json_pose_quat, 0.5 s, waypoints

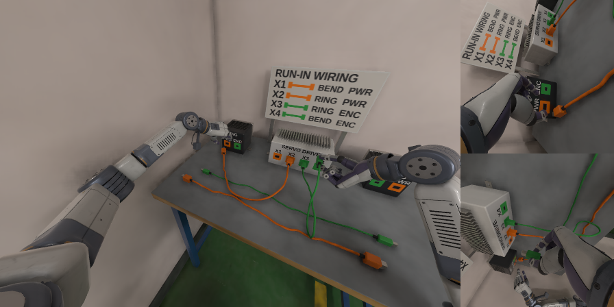R 595 -157 177, 64 76 -11, -9 -6 -99, 5, tips 17 32 125, 16 59 126, 6 45 63, -10 43 56, -22 42 51. L 745 235 103, 54 2 -84, -35 91 -21, 24, tips 15 -20 124, 15 -74 125, 7 -44 74, -10 -40 66, -21 -39 59. Base. Head 16 36. Camera 134 24 498, 78 22 -59, 28 -96 0
{"right": {"position": [0.595, -0.157, 0.177], "rotation": [0.632, -0.695, 0.263, -0.219], "gripper": 0.005, "thumb": [0.017, 0.032, 0.125], "index": [0.016, 0.059, 0.126], "middle": [0.006, 0.045, 0.063], "ring": [-0.010, 0.043, 0.056], "little": [-0.022, 0.042, 0.051]}, "left": {"position": [0.745, 0.235, 0.103], "rotation": [0.277, -0.204, 0.938, -0.050], "gripper": 0.024, "thumb": [0.015, -0.020, 0.124], "index": [0.015, -0.074, 0.125], "middle": [0.007, -0.044, 0.074], "ring": [-0.010, -0.040, 0.066], "little": [-0.021, -0.039, 0.059]}, "base": [0.000, 0.000, 0.000], "head": [0.281, 0.629]}

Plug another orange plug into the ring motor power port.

{"right": {"position": [0.595, -0.156, 0.177], "gripper": 0.000, "thumb": [0.019, 0.051, 0.119], "index": [0.019, 0.040, 0.118], "ring": [-0.010, 0.043, 0.055]}, "left": {"position": [0.771, 0.247, 0.049], "rotation": [0.344, -0.130, 0.930, -0.012], "thumb": [0.015, -0.019, 0.124], "middle": [0.007, -0.043, 0.073], "little": [-0.021, -0.040, 0.059]}}
